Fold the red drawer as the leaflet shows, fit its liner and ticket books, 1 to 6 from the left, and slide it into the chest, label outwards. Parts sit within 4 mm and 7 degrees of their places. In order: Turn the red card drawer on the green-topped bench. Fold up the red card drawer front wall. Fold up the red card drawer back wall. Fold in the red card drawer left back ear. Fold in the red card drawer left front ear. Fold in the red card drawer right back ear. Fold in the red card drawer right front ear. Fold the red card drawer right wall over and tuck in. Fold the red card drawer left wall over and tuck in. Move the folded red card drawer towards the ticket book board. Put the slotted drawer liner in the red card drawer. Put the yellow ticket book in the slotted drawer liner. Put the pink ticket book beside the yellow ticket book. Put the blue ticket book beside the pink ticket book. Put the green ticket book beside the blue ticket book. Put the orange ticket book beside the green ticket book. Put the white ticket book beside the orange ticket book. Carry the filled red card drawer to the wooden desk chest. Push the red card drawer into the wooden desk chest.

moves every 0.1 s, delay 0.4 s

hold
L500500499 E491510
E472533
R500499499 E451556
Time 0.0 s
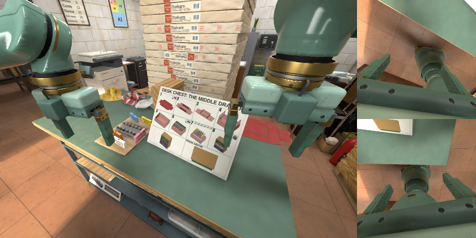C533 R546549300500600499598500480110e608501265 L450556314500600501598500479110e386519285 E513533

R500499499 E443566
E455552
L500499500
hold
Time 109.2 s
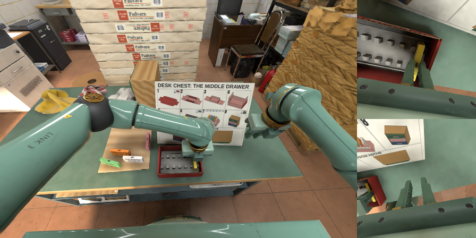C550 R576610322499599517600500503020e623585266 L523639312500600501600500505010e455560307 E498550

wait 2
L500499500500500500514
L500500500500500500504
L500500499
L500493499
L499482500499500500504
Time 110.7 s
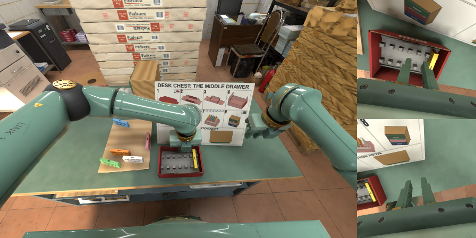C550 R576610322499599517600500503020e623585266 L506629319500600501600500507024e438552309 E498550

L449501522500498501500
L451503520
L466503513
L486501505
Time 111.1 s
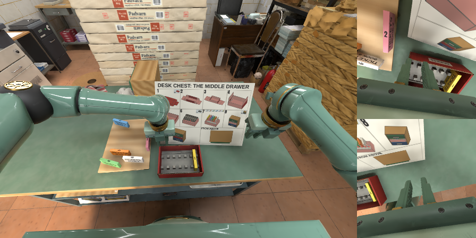C550 R576610322499599517600500503020e623585266 L483629329501600500600499509027e418551304 E498550

L498500501
hold
hold
L500507500501499500500
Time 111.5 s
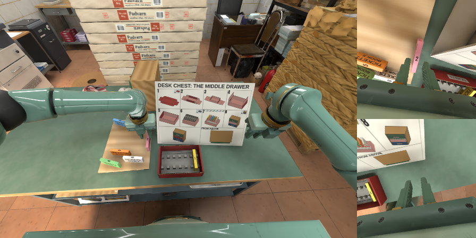C550 R576610322499599517600500503020e623585266 L468630335500600500599500511027e409551300 E498550

L501518500
L502521499
L501517500
L499510500500500500500
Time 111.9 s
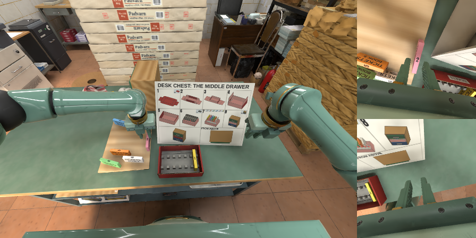C550 R576610322499599517600500503020e623585266 L468631335500600501599500511027e409552300 E498550

hold
L500500499
L501500499500500500473
L500500500
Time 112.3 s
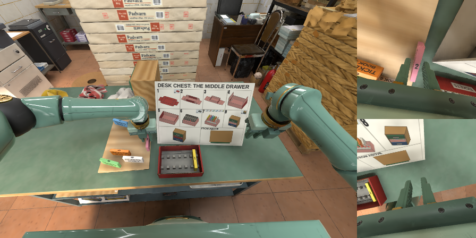C550 R576610322499599517600500503020e623585266 L468639335500600500599500512027e411557300 E498550

hold
hold
hold
hold
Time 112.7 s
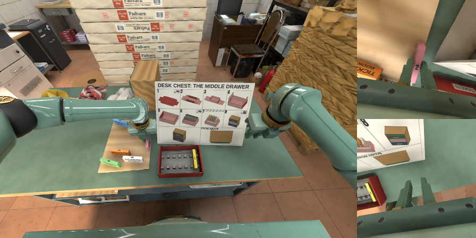C550 R576610322499599517600500503020e623585266 L468639335500600500599500512011e411557300 E498550

L500477500
L502457498500503500500
L506460492500516500500
L512474486500530500500
L517487482500541500500
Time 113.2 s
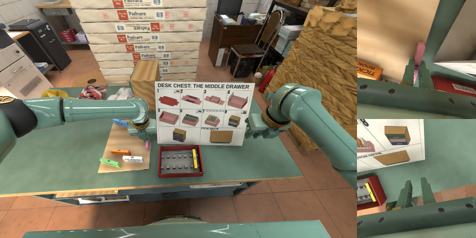C550 R576610322499599517600500503020e623585266 L468635335500600501599500512010e410555300 E498550

L520495479499547500500
L521499478500549500500
L522500479500550500500
L523499481500550500500
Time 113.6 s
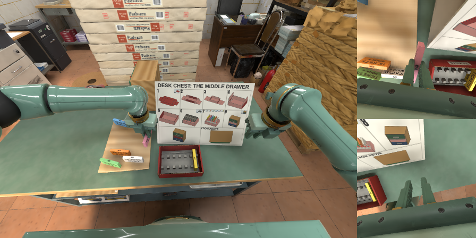C550 R576610322499599517600500503020e623585266 L473623330501600501596500471010e409549300 E498550

L525499483500550500500
L526500486500549500500
L527500488500549500500
L528499491500550499500
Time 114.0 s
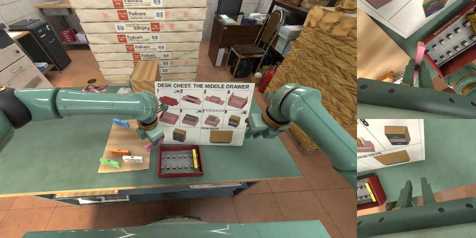C550 R576610322499599517600500503020e623585266 L483623321501600500549500413010e414552302 E498550

L529499493500550499500
L530500494501550499500e527513503
L530500496501550499500e527514502
L529499495501549500500e527512501
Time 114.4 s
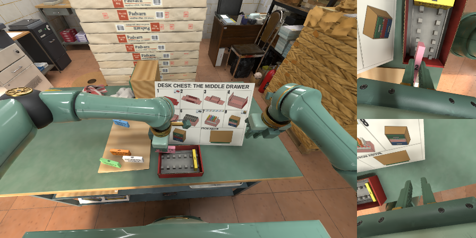C550 R576610322500599517600500503020e623585266 L495623316500600499475499403010e424556305 E498550

L527500494501548500500
L524504493500542499500
L519508494500532499500
L510506497500518499500
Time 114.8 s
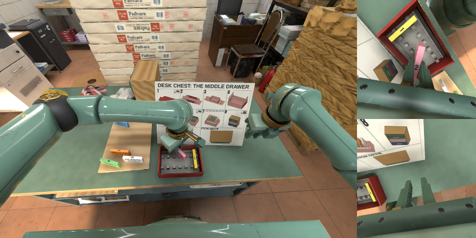C550 R576610322500599517600500503020e623585266 L508623314500600499415500447010e436561306 E498550

hold
L499500499500501500500
hold
L500500499501500500500
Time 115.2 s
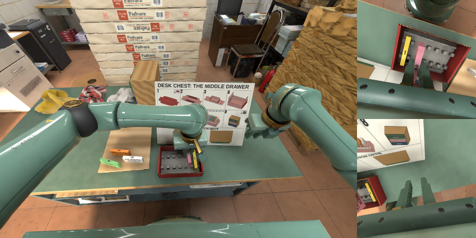C550 R576611322499599517600500503020e623585266 L516626312500600499400500494010e444566306 E498550

L500506500503500500500
L500513500506500500500
L500515500507500500500
L500515500507500500500
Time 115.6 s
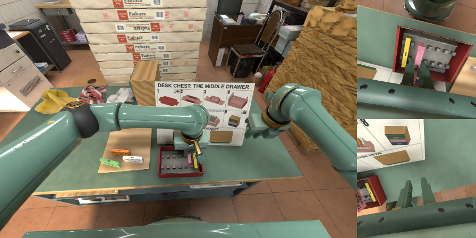C550 R576610322499599517600500503020e623585266 L516626311500600500400500495010e444566306 E498550

L500517499506500500500
L500517498505500500500
L500512496
L500510494500500500500
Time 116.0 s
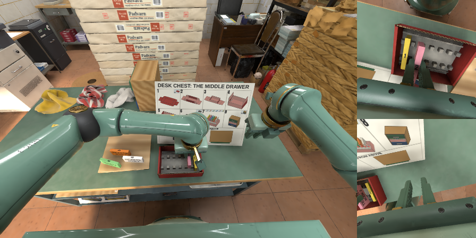C550 R576610322499599517600500503020e623585266 L516632312500600509400500495010e444570304 E498550

L499515497492500500500
L500514503487500500500
L500507503491500499500
L500504502
